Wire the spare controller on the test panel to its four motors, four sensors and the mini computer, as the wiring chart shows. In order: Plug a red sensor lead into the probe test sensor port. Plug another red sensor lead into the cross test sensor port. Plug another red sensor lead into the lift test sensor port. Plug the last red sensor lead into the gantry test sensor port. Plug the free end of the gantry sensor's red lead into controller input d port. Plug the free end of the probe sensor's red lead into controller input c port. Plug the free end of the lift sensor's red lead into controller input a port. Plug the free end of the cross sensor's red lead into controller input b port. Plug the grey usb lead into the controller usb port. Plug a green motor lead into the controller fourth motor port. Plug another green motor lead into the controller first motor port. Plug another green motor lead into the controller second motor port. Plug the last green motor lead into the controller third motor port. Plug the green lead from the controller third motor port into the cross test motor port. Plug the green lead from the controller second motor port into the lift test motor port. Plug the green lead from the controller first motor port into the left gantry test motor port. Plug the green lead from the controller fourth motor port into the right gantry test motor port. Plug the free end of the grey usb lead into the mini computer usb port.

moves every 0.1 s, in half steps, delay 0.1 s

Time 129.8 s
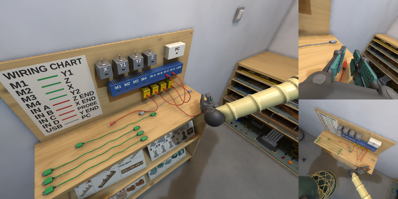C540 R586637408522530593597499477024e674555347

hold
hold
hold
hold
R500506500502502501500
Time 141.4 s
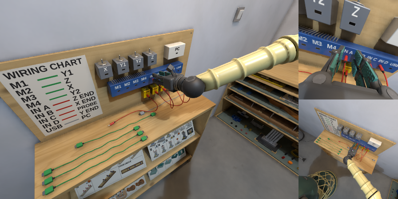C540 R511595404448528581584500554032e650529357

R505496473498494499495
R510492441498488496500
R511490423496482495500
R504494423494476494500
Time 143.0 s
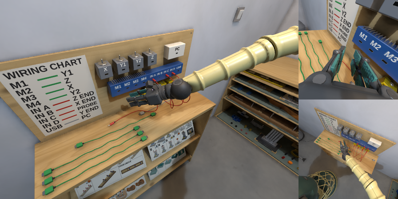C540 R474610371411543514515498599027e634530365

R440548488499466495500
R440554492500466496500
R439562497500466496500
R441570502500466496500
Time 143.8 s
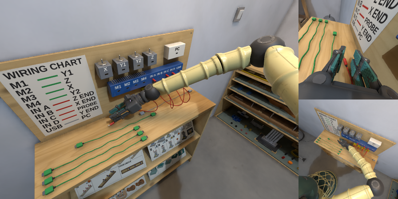C540 R450638372417549472468499595027e606554376

R487518502e479520504
R497506498500498500500e493506500
hold
hold
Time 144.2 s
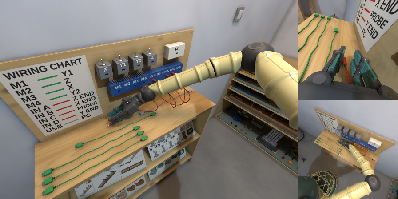C540 R449639372418549470465499594027e603556377

R498500499
R498500499
hold
R497500501
hold
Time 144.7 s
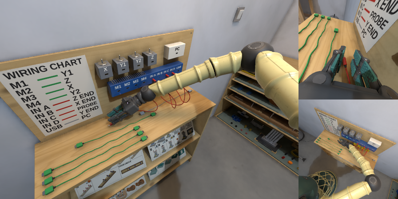C540 R449639372418549470466499594027e603556377

hold
hold
R494504494
R489510491500502500500
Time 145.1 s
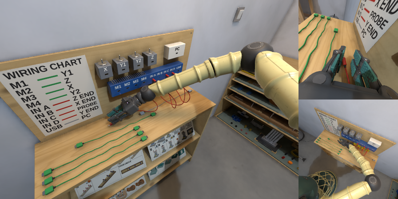C540 R448639372418549470466499594027e602557377

R491514492
R496516495
hold
hold
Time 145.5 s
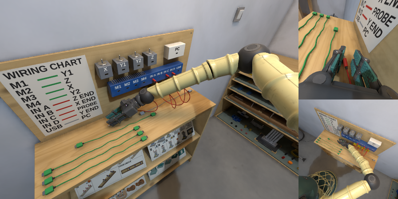C540 R447642371418549471466499594027e601559377

hold
hold
hold
R500500500498500499473
hold
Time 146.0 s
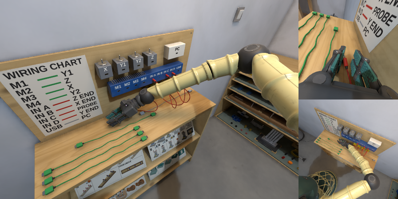C540 R447642371418549471466500594017e601558377

hold
hold
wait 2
R493498496
R485496491502502501500
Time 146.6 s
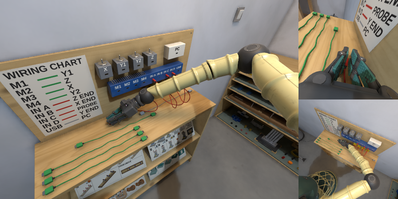C540 R447642371418549471466500594011e600558377

R478494487500504500500
R475494483500504500500
R472498484
R471500485500504500500
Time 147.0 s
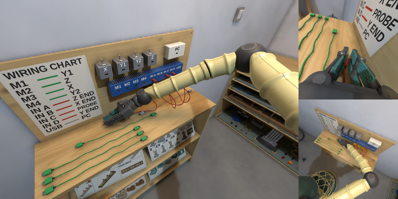C540 R442641368417549473468500595011e595557377

R471502485
R474502485500504500500
R479504488
R487504490
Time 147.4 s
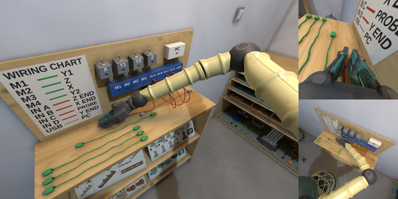C540 R436642365417549475471500596011e590557377

R493502496
hold
hold
hold
R501500498500500500514
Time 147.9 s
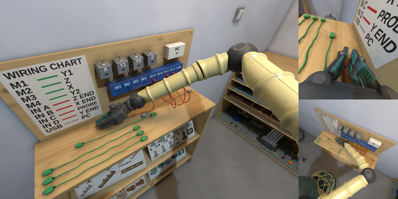C540 R435642364417549475471500596011e589557377

R501500498500500500510
hold
hold
R500500500501500503500
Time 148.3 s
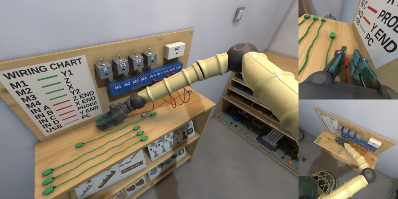C540 R435642364416549475471500596021e589557377

R500500500498500508500
R503500499496500511500
R506502501495500516500
R506502501494502518500
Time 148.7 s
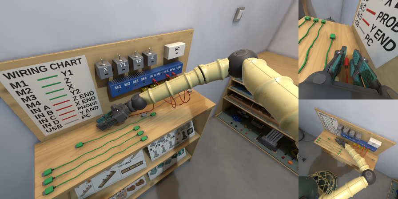C540 R436643364412540474471499596021e595568378

R508502502494502518500
R506500501495500516500
R504500500497500512500
R503500499498500508500
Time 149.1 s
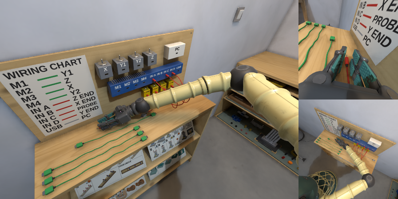C540 R437643365409532473472499596021e602583377

hold
hold
hold
R499498502502494501500
